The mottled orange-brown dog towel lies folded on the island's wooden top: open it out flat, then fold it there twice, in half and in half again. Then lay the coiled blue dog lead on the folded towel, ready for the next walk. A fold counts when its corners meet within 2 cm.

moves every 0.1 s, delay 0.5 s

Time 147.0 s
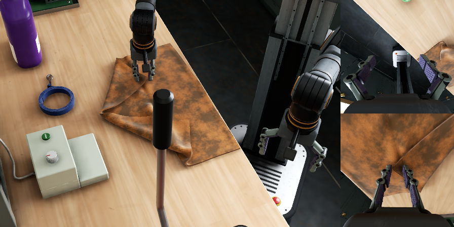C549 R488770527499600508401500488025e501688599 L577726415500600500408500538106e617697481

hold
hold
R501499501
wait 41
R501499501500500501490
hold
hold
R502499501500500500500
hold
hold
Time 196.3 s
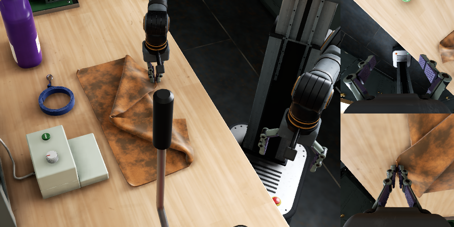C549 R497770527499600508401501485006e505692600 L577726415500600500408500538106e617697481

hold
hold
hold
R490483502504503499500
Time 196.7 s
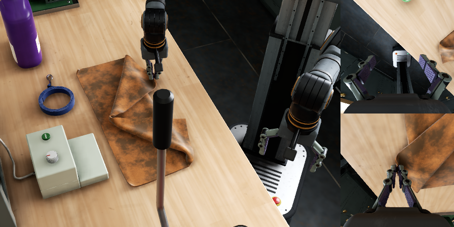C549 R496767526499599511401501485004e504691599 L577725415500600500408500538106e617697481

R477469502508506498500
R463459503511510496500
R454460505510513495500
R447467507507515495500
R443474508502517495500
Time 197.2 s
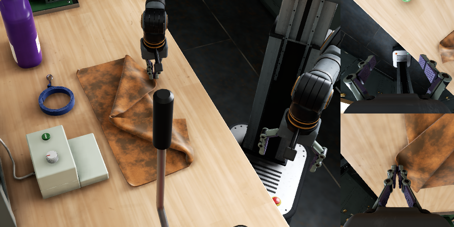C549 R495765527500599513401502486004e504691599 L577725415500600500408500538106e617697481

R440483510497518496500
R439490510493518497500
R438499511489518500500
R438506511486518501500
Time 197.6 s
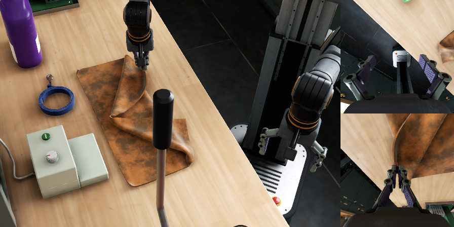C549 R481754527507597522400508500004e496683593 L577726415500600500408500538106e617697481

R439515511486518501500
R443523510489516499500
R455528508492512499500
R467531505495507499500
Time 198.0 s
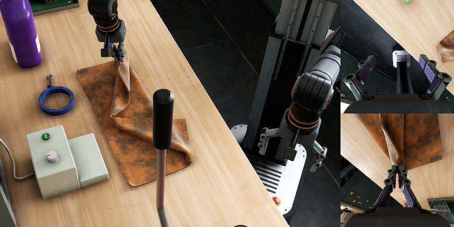C549 R462752530515598513402512518004e492675591 L577725415500600500408500538106e617697481

R477532503
R482530502499502500514
R489522502
R495512501500500500528
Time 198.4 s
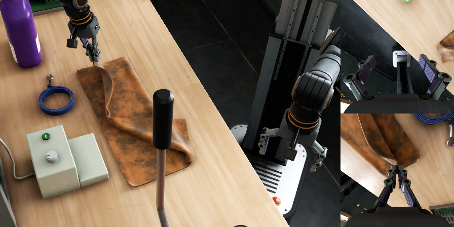C549 R445757532518598499406517531004e493682587 L577725415500600500408500538106e617697481

R497504502
R495500503500500501540
R493499504500500501540
R493497503500500501540
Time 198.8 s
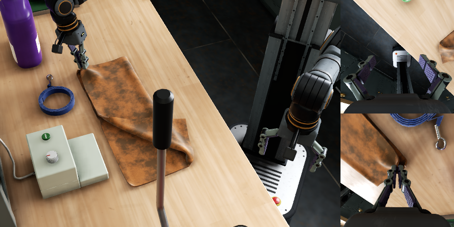C549 R438766533519598496408519534004e495691577 L577726415500600500408500538106e617697481

R495487503500500501535
R498475502
R506464499
R517459495
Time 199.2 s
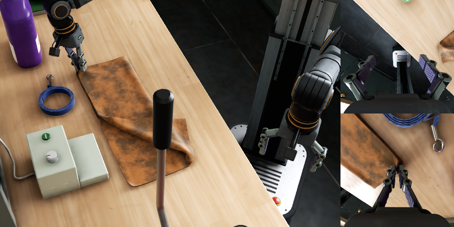C549 R435768534519598496408519534021e495692574 L577725415500600500408500538106e617697481

R533461488
R544467484
R540478486
R528488491
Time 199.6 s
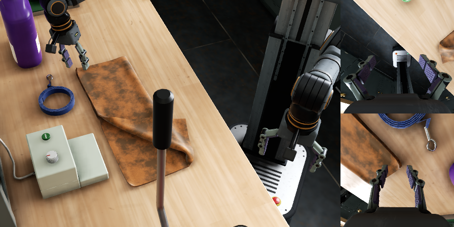C549 R434761534518598496408518534050e494689576 L577726415500600500408500538106e617697481

hold
hold
hold
R503498502500500499500
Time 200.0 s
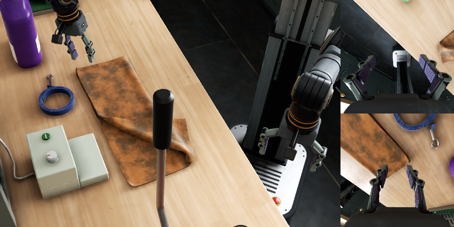C549 R444752530516599497407517534050e492679588 L577725415500600500408500538106e617697481

R503498502
hold
hold
R521498489
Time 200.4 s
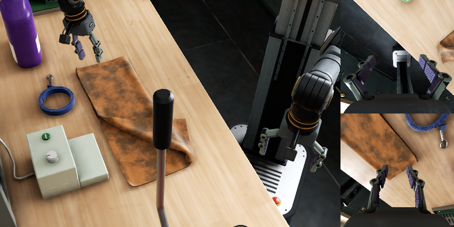C549 R447751529518598496408518533050e492677589 L577726415500600500408500538106e617697481

R539497476
R556496466
R563496462
R565496460
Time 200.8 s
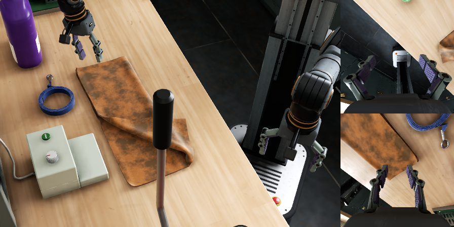C549 R447751529518598496408519534050e492677589 L577726415500600500408500538106e617697481

R565497460
R563498461499498500500
R559500464499496500503
R549500470498490501500
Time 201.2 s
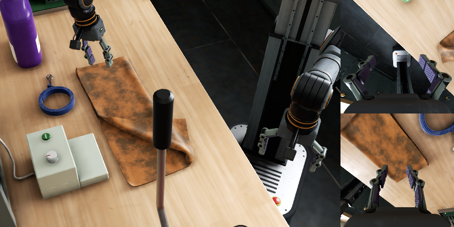C549 R460751520518598497407518534050e492677590 L577726415500600500408500538106e617697481

R539500477498484502500
R531501482498478503500
R528501485498476504494
R526502486498475504500
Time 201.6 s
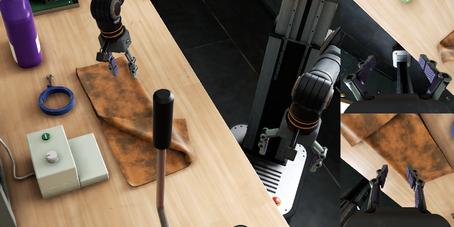C549 R479751508518598497407518532050e497690587 L577726415500600500408500538106e617697481

R526502486497474504493
R526503486497474504500
R526503486497474504497
R526503487498475504500
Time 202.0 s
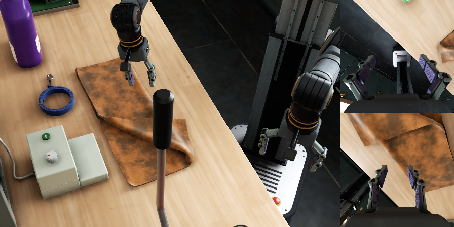C549 R491752501515599498402515510053e504702581 L577726415500600500408500538106e617697481

R526503487498475504500
R526503487497475504500
R527503487497475504500
R526503487497475505500
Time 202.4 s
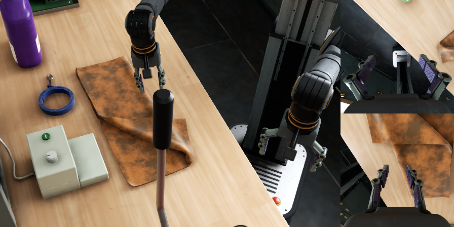C549 R497753497512599499402512485044e512711575 L577726415500600500408500538106e617697481

R526504487497475505497
R526504487496475505500
R527504487496475505496
R526504487497474505500
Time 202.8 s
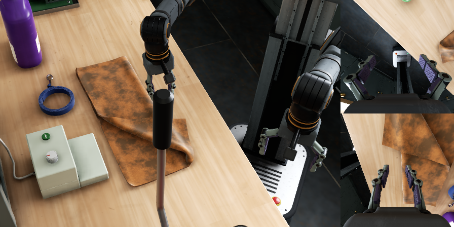C549 R506754493508600499410506456044e522718570 L577726415500600500408500538106e617697481

R525503488498476505500
R519502492499482504500
hold
hold
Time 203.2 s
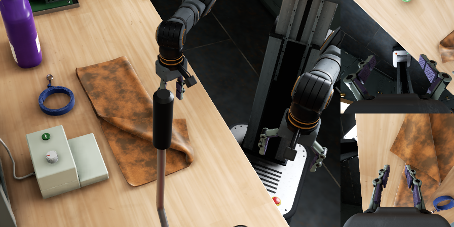C549 R514756489503600496425500434040e534723565 L577726415500600500408500538106e617697481

R502500500
hold
hold
R501518498502500500500
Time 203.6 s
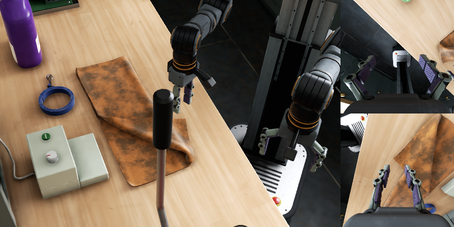C549 R519757486500600496438497422040e545726561 L577726415500600500408500538106e616697481

R500536496505500500500
R500544496
R500539498
R501526500
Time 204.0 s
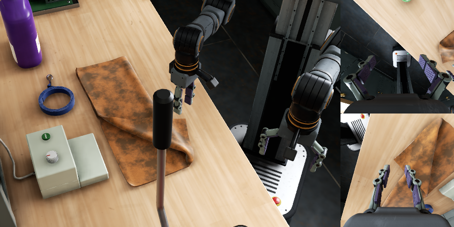C549 R519757486500600495439496421040e546726561 L577726415500600500408500538106e617697481

hold
hold
R501501501500500500490
hold
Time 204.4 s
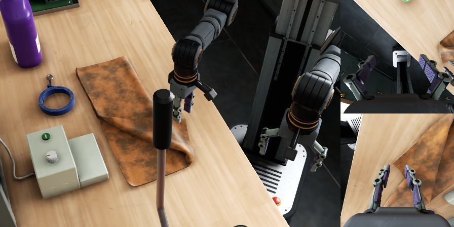C549 R519769484500600500439500421040e548727559 L577726415500600500408500538106e617697481

hold
hold
hold
hold
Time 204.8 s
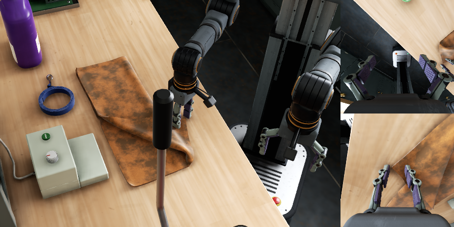C549 R519771485500600500439500421040e549727559 L577725415500600500408500538106e617697481

R501500502500500500490
hold
R501501502
hold
hold
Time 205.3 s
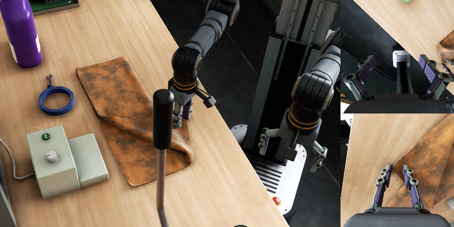C549 R519771484500600500439500421030e549727559 L577726415500600500408500538106e617697481

hold
hold
hold
hold
hold
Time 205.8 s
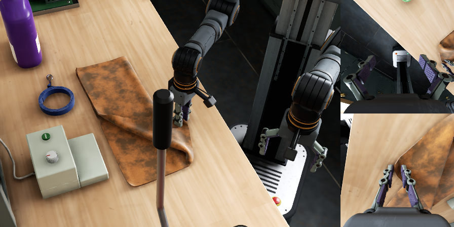C549 R519771484500600499439499421020e549727559 L577726415500600500408500538106e617697481

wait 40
R501501502501500499490
hold
hold
hold
hold
R501501502501500500497
hold
hold
hold
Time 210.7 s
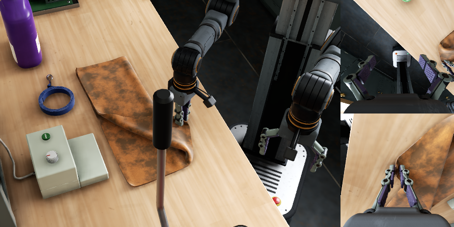C549 R519771484500600500439500421011e549727559 L577726415500600500408500538106e617697481

hold
R501501501
hold
hold
hold
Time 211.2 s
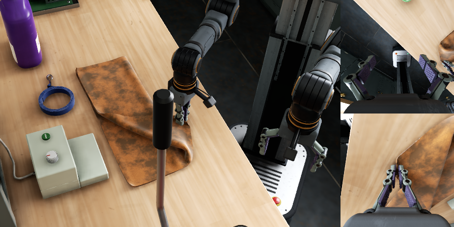C549 R519772484500600500439500421006e549727559 L577726415500600500408500538106e617697481

R501500501
R500492500
R499484498
R498483498
R499487498
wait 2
R501498501
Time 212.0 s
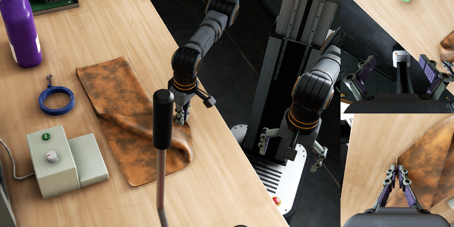C549 R518769484500600500439500421006e549727559 L577726415500600500408500538106e617697481

hold
R500496499499500500500
R495482491498498500500
R488466480497496501500
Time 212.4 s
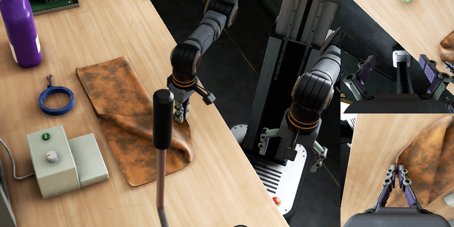C549 R518767483500600500439500421006e548726557 L577725415500600500408500538106e617697481

R481457468496494501500
R475456459497493501500
R471464452499491501500
R468471447501490500500
R467481444502490501500
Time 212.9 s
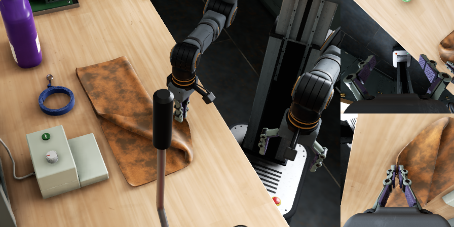C549 R517763481500600499440499420006e546726555 L577725415500600500408500538106e617697481

R466489442502489501500
R467499442501489502500
R467508443500489502500
R469517446498490503500
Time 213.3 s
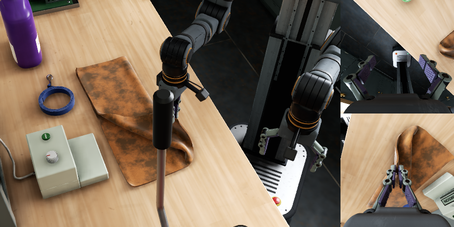C549 R507751465500600498449498414006e539720540 L577726415500600500408500538106e617697481

R471525450496491505500
R477529460492493507500
R483530470488495508500
R488531478485497509500
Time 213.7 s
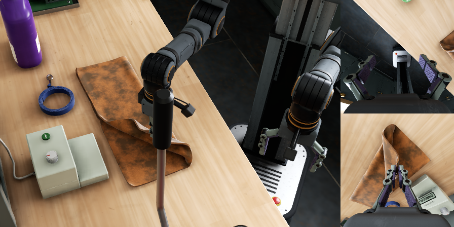C549 R496752447500600501459500409006e532707522 L577726415500600500408500538106e616697481

R490531483483498510512
R494524489485499508500
R497514494489499506525
R499505495493500504500
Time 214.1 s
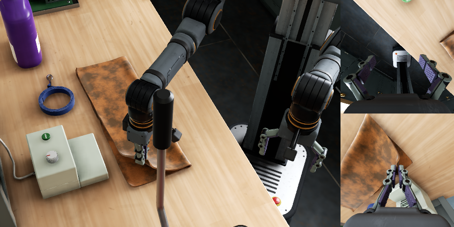C549 R489760434495600494466492406006e529694511 L577726415500600500408500538106e616697481

R499501495495500503533
R499500493496500502500
R499498493496500502512
R498489494498500501500
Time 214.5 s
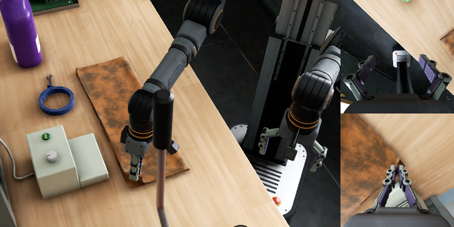C549 R487767430487597480468477408018e530698514 L577726415500600500408500538106e616697481

R499478496500500500500
R503469500502502499500
R510466505503505498496
R517471511505511497500
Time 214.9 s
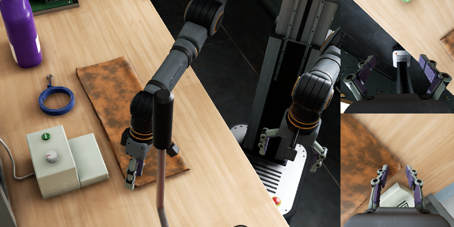C549 R486768428485596476468472409050e530698514 L577726415500600500408500538106e617697481

R523478515506516495494
R527485518508519495500
R530489520508521494497
R532492521508521494500
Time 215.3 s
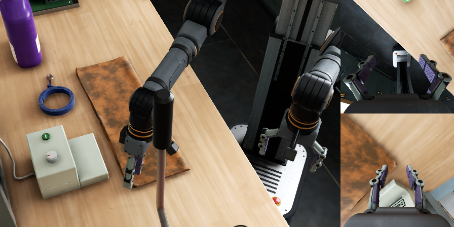C549 R486761427486596477467473410049e531698513 L577726415500600500408500538106e616697481

R531493521508521494500
R524495516506516496500
R515496510504510497500
hold
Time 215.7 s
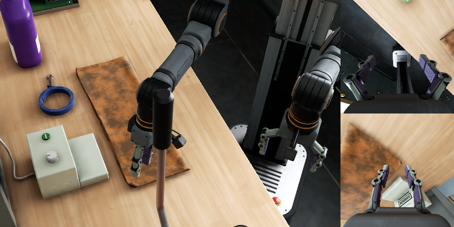C549 R494755432487598487448482417040e534701514 L577726415500600500408500538106e616697481

R504499503
hold
hold
R501499501498522499503
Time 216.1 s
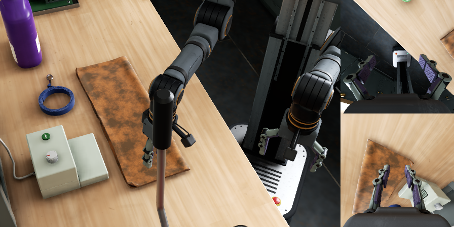C549 R500753436490599494435489425040e538704515 L577725415500600500408500538106e616697481

R501499501496545498496
R501499501494563497500
R501499501494571497491
R501499501493574497500
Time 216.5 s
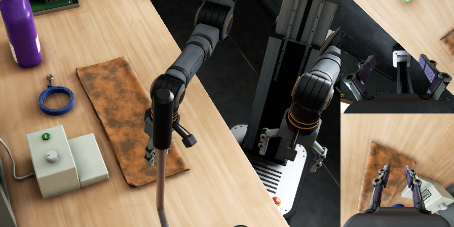C549 R501753437491599495434490426040e538704515 L577726415500600500408500538106e616697481

R501499501493575497494
R501498501493576497500
R501498502493576497500
R501498502493576496500
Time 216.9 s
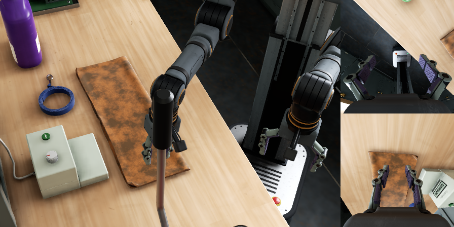C549 R501753437491599495405490470038e538703515 L577726415500600500408500538106e617697481

R502501501493572497500
R503515501495554498500
R505530501497532499503
R506538501
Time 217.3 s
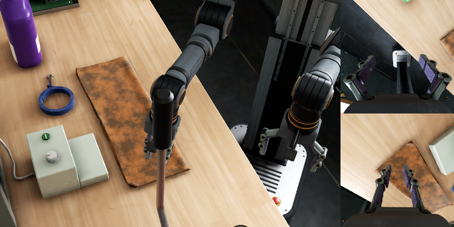C549 R501753437490599496413494548032e538703515 L577726415500600500408500538106e616697481

R505538501
R504532501500501500496
R502526502
R502517502
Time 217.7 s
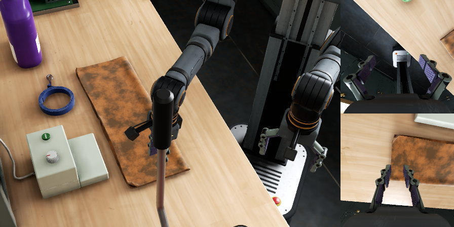C549 R502757437491599496458500591032e538703515 L577726415500600500408500538106e616697481

hold
hold
R501500502499500500490
R501500501499500500490
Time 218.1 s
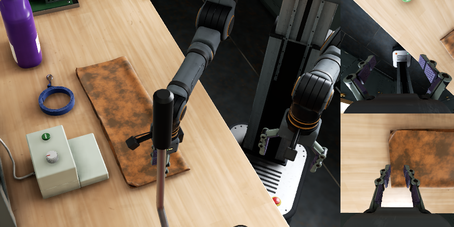C549 R503769437491600497462499592031e539703514 L577726415500600500408500538106e616697481

hold
R501500501500500500500
R501500501500500500494
hold
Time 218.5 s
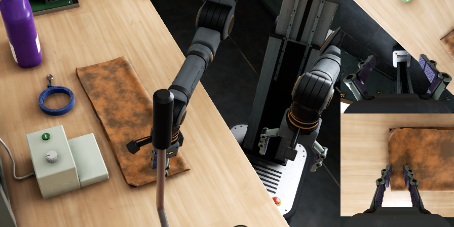C549 R503770437491599496462500592026e538703514 L577725415500600500408500538106e616697481

R501501501
hold
R501500502500500500492
hold
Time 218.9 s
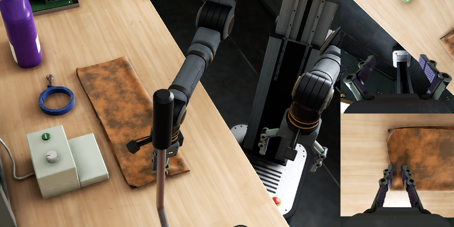C549 R503770437491599496462500592015e538703514 L577726415500600500408500538106e617697481

R501501502
hold
R501501501500500500495
R501501501500500500495
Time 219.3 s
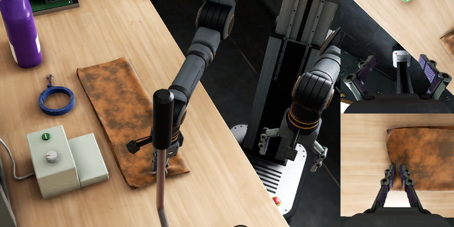C549 R503770437491599496462500592011e538703514 L577725415500600500408500538106e617697481

hold
hold
hold
hold
